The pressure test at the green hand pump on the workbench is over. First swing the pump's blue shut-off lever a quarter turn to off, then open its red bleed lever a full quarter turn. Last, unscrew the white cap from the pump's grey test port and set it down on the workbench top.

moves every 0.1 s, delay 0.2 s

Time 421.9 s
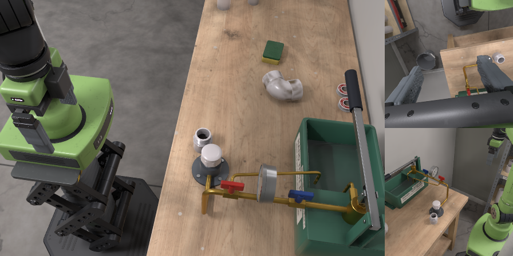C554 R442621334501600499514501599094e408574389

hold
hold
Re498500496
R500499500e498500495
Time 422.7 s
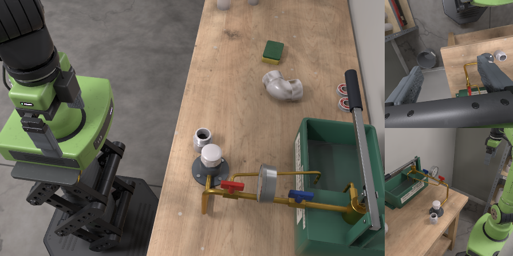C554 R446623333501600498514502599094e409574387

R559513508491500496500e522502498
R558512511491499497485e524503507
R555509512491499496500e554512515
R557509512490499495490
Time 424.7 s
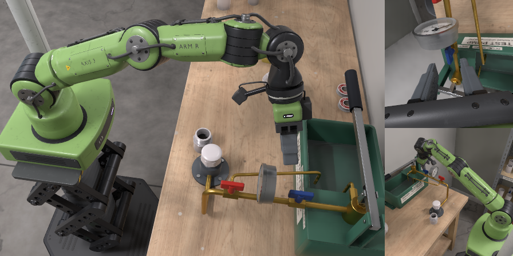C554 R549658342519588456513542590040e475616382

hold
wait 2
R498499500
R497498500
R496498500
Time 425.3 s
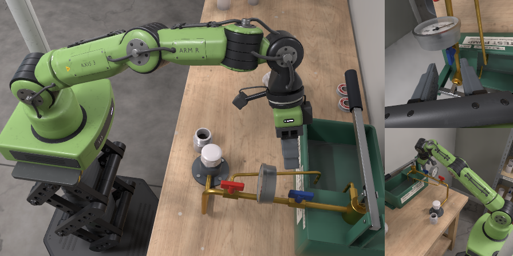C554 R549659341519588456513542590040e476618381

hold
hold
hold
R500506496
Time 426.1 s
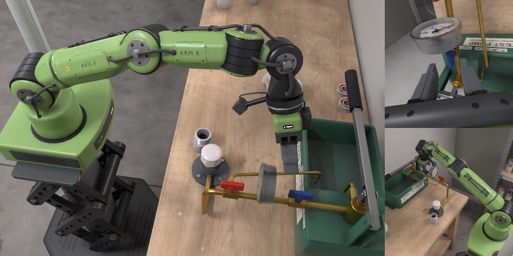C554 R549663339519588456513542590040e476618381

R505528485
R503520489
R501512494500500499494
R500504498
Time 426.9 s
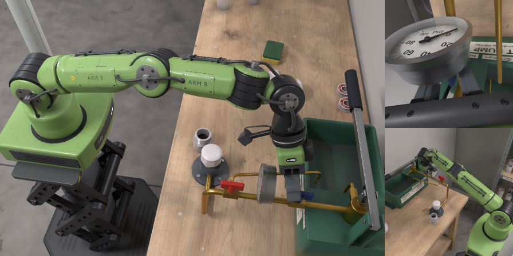C554 R553678332520588456513542590034e479629375

R498499500500500500494
hold
R498499500500500500494
hold
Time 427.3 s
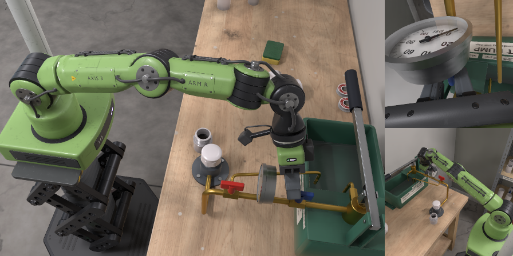C554 R553678332520588456513542590022e479629375

R498499500500500500494
hold
R498499501500501499494
R498499502501506497504
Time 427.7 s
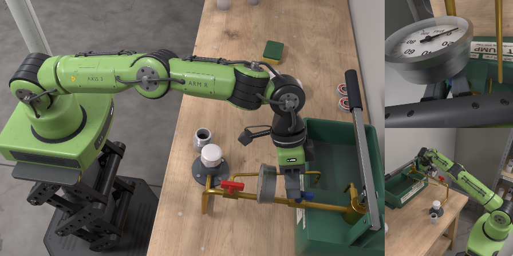C554 R553678331520588456513542590015e479630375

R499499503502514493500
R500498505503525487500
R501498506504533482500
R502498506505537480500
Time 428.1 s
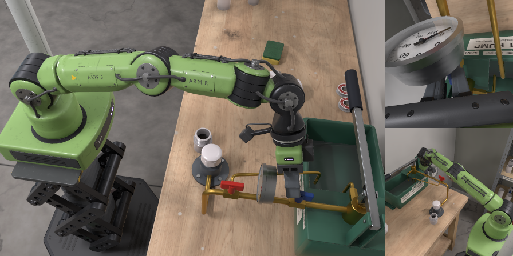C554 R553677332520587456528538588015e479629376

R504498507505538478504
R505498506505538476500
R505498504504538476504
R505497503504538475500
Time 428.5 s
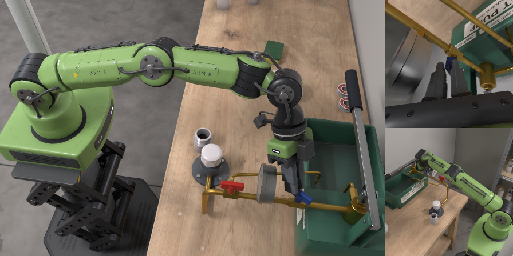C554 R554677334520585450578517561013e480628382

R504497501504537474504
R503497500503535474500e504511508
R502498499502533475500
R501498499502525480504
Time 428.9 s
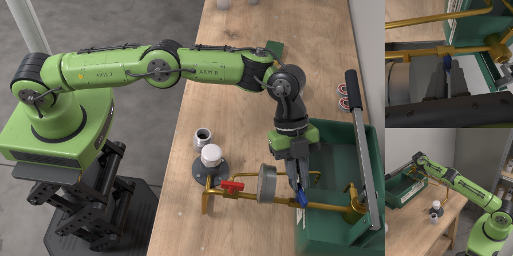C554 R557676335520580444598484512012e482633385

R499499499502516487500
R498499499501508493500
R498499499500503497504
hold
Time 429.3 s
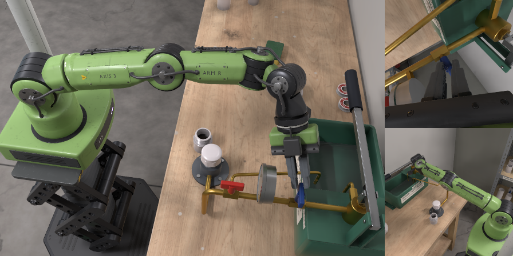C554 R558676335521577440590461482014e484637387

hold
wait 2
R498499499500501499525
hold
hold
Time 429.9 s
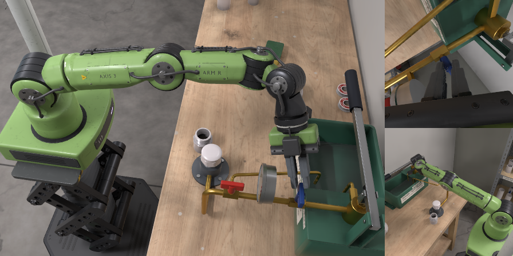C554 R558676335521577439590460481014e484637388

hold
R498496502
R496491507
R492483517503503499500
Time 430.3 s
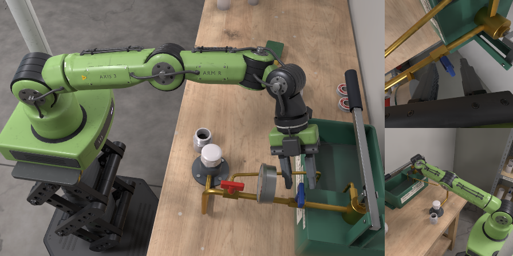C554 R558676335521576439589460480039e484637388

R486476530508509496500
R478473533514517492500
R470475530520525489500
R464480520523531489500
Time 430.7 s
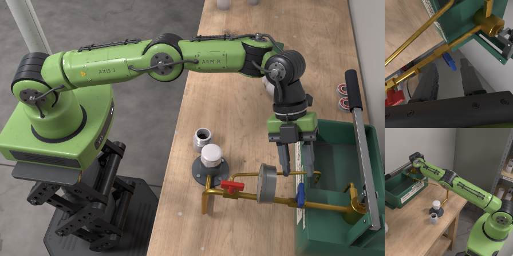C554 R555670342520579442587458473039e482631392

R461484510524534491500
R459489500524536493500
R458493493524538495500
R459499487523538497500
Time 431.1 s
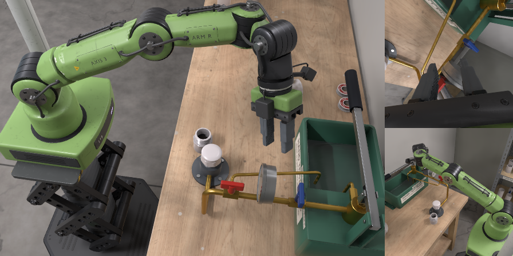C554 R542661352513591461560461430039e477618392

R461506481521538500500
R465515476517533502500
R470526473513524503500
R478533476508515503500
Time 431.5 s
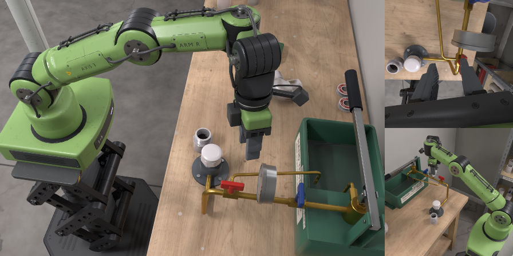C554 R526660347505599488510487401039e473613381

R487532483504507502500e501514479
R493525492e499508486
R496515498e499504492
R498507500e500503496
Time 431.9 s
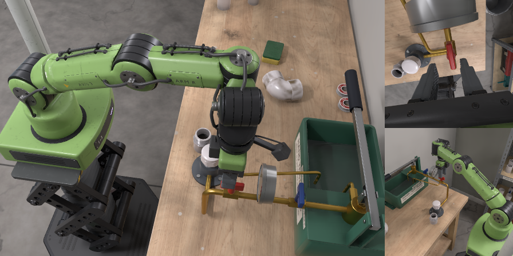C554 R518673338500600500486500401039e473618369

R498502500
hold
hold
hold
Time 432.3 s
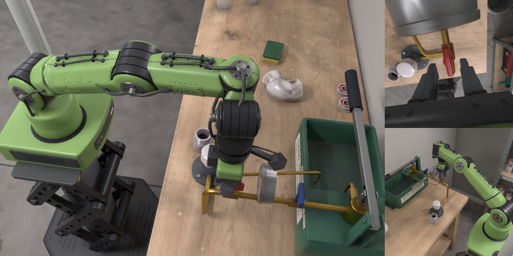C554 R517678337500600500486500401039e472619367

R499499500500500500461
hold
hold
hold
hold
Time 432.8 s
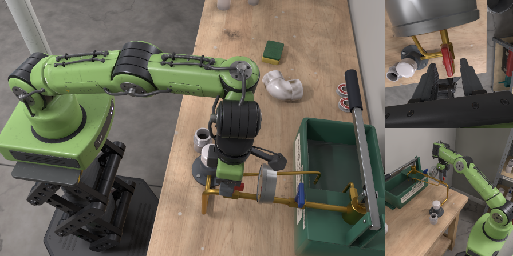C554 R517678337499600500486500401039e472619367

hold
hold
hold
R499499500500496499500
R499499499500488499500e493491495
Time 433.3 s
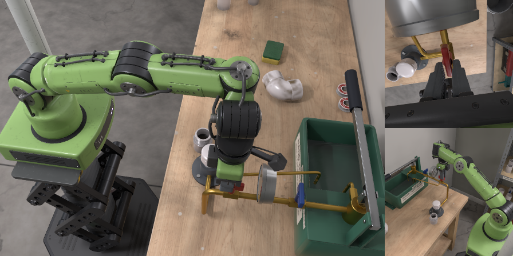C554 R517678337499600500485500401017e472619367

R499499497500476500500e487484492
R500499496500463500500
R501499495500454500500
R501499495500451500500
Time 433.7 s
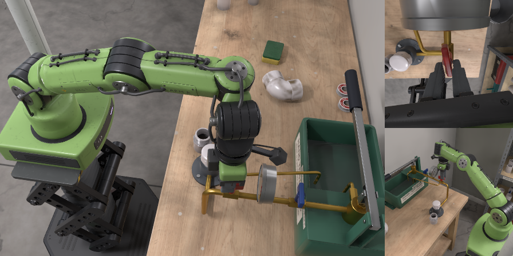C554 R517678336500600500509500400017e470616365

R502499496500451500500
R503499497500450500500
R503499498500451500500
R503499499500453500500
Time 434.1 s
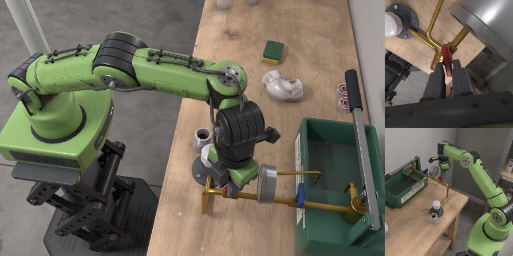C554 R518678334500600500572500431017e466611363

R502499500501461500500
R501499501501472500500
R500499501500484500500
R499499501500493500500
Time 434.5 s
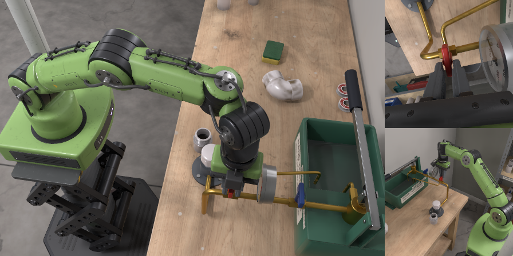C554 R520678333500600500599500485017e465610363

hold
hold
R498499501500500500523
hold
hold
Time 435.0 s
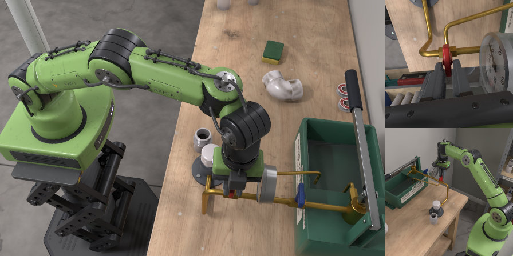C554 R520678333500600500600500494017e465610363

hold
hold
hold
R499497500
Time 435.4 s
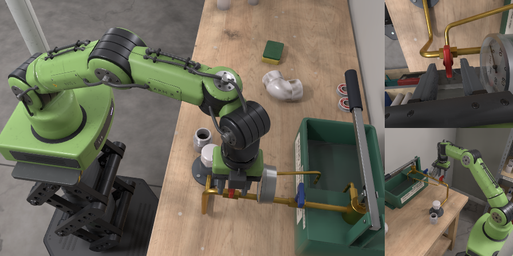C554 R520678334500600500600500494040e465609363

R499491500
R498484504
R496480519500501500500
R493482534500505500515
R492495542500519500500
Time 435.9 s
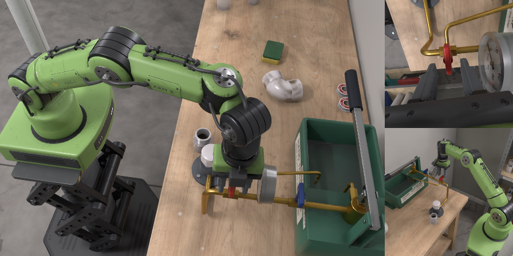C554 R520674334500600500600500494040e464608364

R491510543500533500529
R491519538500540500500
R491521533500543500522
R491523530501545500500
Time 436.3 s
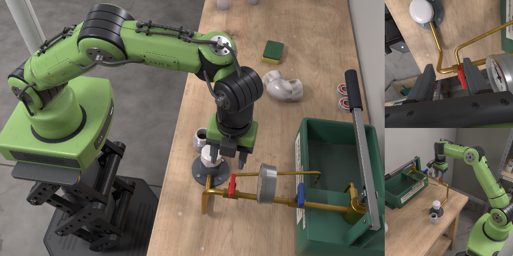C554 R517673350500600500595500469057e460601369

R491524528501545500500
R491526527500545500500
R492528526500544500500
R492534524500542500500
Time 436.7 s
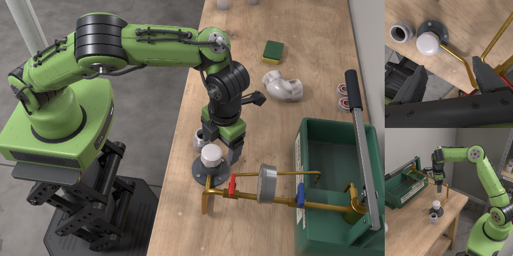C554 R514683364500600500557500418079e459602364

R492538520500537500504
R494539514501523500500
R496536507501509499500
R497526502
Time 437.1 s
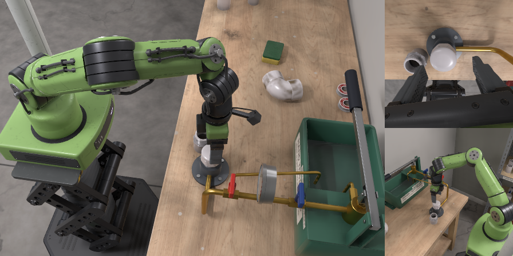C554 R511698374500600499500499400079e463610359

R498514500500500500497
R498505500
R499501500
hold
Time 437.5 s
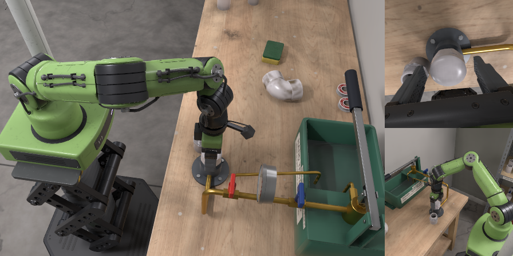C554 R510709376500600500492500400083e466617356

hold
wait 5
R500498500
hold
R499499500
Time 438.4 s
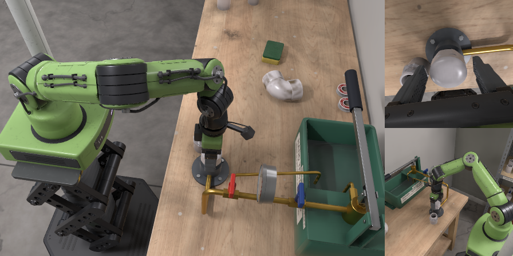C554 R510710376500600500492500400080e466617356

hold
R499499499500500500460
R499499499500500500460
R499499500500500500460
R499499500500500500460
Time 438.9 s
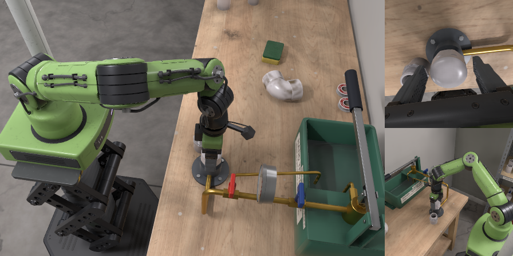C554 R511710376500600500492500400080e466617356

R499499500500500500460
R499499499500500500490
R499499499500497500490
R499499499500479499490
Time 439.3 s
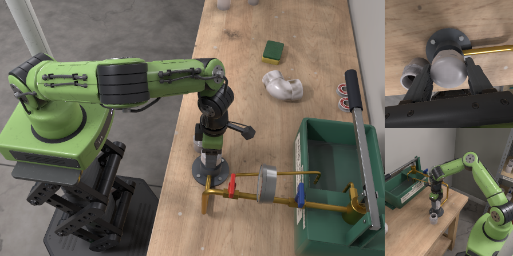C554 R511710376500600500492500400056e466617356

R499499499500457500500
R499498500500443500500e500494505
R499498500500439500500
R499498500500439500500
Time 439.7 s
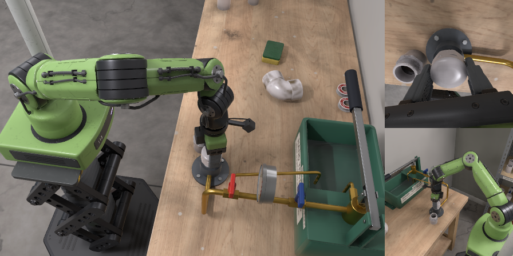C554 R511710376500600500528500404056e466616357

R498498500500439500500
R498498500500440500500
R498498500500440500500
R498498500500440500500e499495506
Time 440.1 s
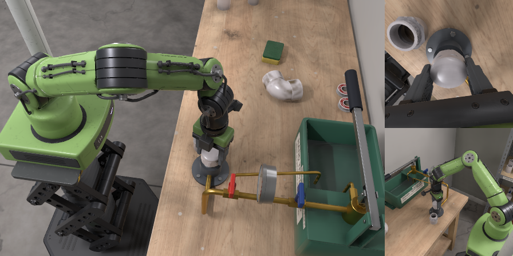C554 R511710376500600500590500457056e466613360

R498498500500440500500
R498498500500440500500
R498499500500440500500
R498498500500440500500
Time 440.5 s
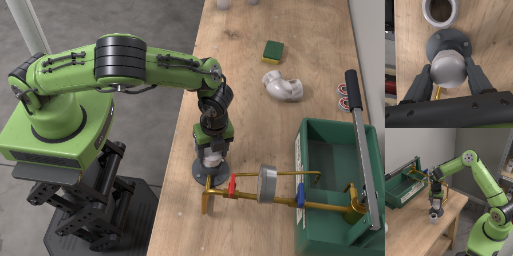C554 R511710376500600500592500538056e465610363

R498498500500441500500
R498498500500442500500
R498498500500441500500e500497506
R498498500500441500500
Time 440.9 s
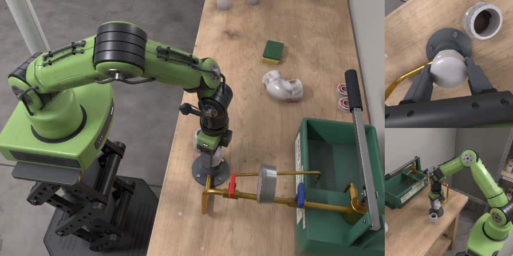C554 R511710376500600500533500594056e465608367

R498497500500441500500
R498497500500441500500
R498497500500442500500
R498496500500442500500
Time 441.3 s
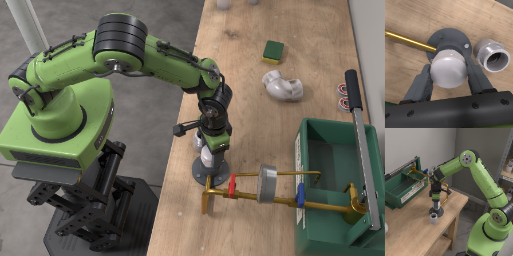C554 R511710376500600500452500588056e465606370

R498496500500442500500
R498496499500442500500e500497506
R498495499500442500500e500498506
R498495499499442500500e500497507
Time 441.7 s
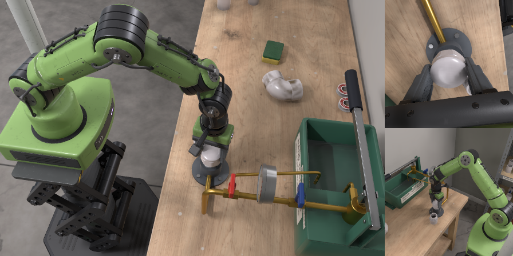C554 R511710376500600500403500523056e465604373

R498495500499442500500
R498494500500444500500
R498494500500449500500
R498494500500468500500
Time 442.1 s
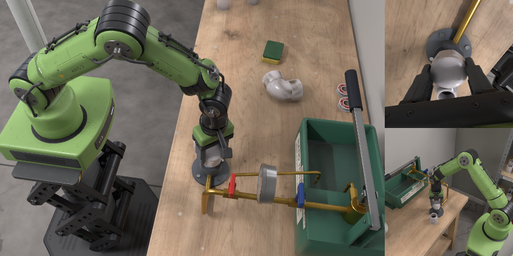C554 R511709376500600500418500443056e465604376

R498494500500487500500
hold
hold
R498494500500500500515
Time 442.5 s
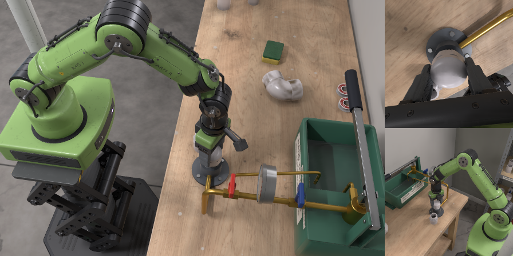C554 R511709376500600500445500417056e465603378

hold
hold
hold
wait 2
R501500499500504500500
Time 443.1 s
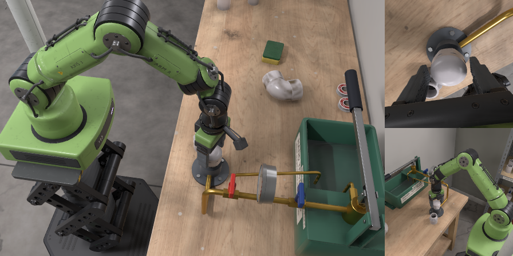C554 R510708376500600500445500416071e465602378

R500500499500523500500
R499499499500543500500
R498499499500554500500
R499499499500556500500
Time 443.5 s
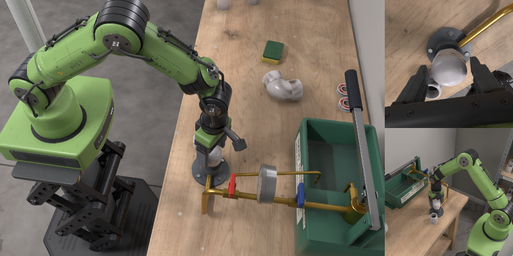C554 R511708376500600500434500425071e465603378

R499500500500557500500
R499499500500557500500e500504490
R498499500500556500500
R499499499500556500500
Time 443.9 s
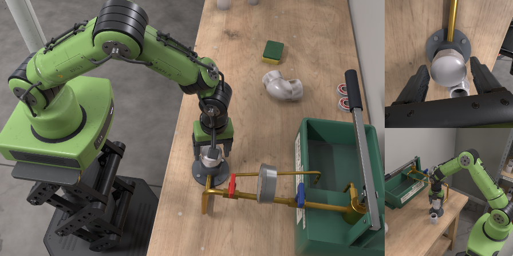C554 R511708376500600500400500496071e465604375

R499500499500557500500
R499499500500557500500
R499499500500556500500
R499499500500556500500e501506490
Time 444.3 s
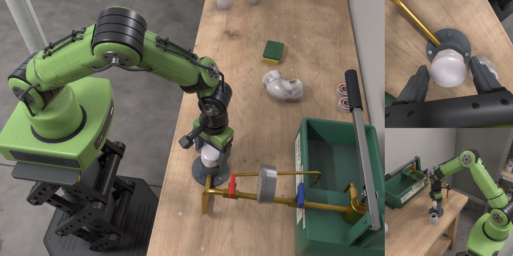C554 R511709376500600500430500571071e465605371

R499499500500557500500
R499499499500557500500
R499499499500556500500
R499500500500556500500
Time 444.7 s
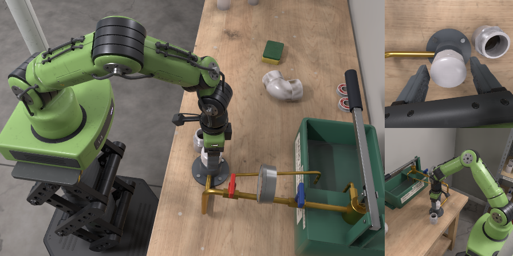C554 R511709376500600500506500600071e465607368

R499500500500557500500
R499499499500557500500
R499499500500556499500e500508489
R499499500500556499500
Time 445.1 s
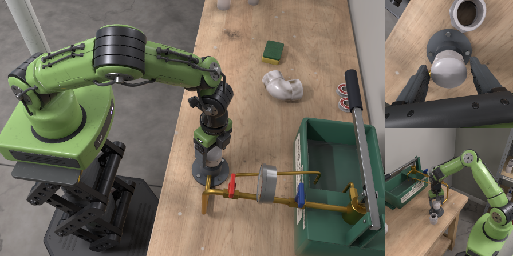C554 R511709376499600500577501563071e465609365

R498499499500557500500
R499499500500557500500
R499500500500556500500
R499500500500556500500
